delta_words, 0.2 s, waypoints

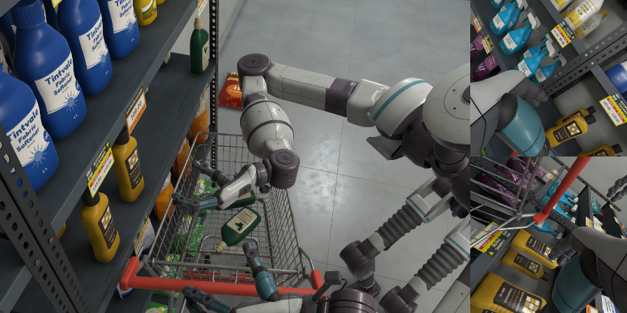R -86 886 714, -96 -3 29, -29 -5 -95, 111, tips 22 -8 153, 30 123 155, 6 124 154. L 1 771 402, -60 16 78, 77 -14 62, 119, tips 21 13 152, 30 -130 154, 6 -130 154. Camera 1923, 3 74 67, 100 -4 0

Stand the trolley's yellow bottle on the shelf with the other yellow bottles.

R up 1 near 1 tipnear 1 open 1t500500500i500500500m500500500 L right 0
